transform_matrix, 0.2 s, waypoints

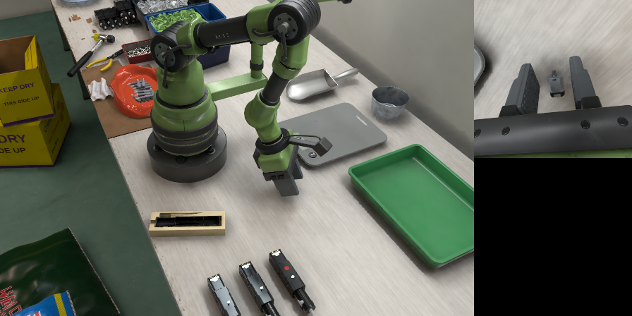R 197 153 25, 25 29 -92, 75 -66 0, 38. Camera 755 -231 696, -67 32 -67, 43 90 -1
matrix: 0.605 0.755 0.252 0.197 0.697 -0.656 0.291 0.153 0.385 0.000 -0.923 0.025; gripper: 0.038

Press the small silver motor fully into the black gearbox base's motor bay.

matrix: 0.611 0.749 0.255 0.197 0.691 -0.662 0.289 0.153 0.385 0.000 -0.923 0.025; gripper: 0.030
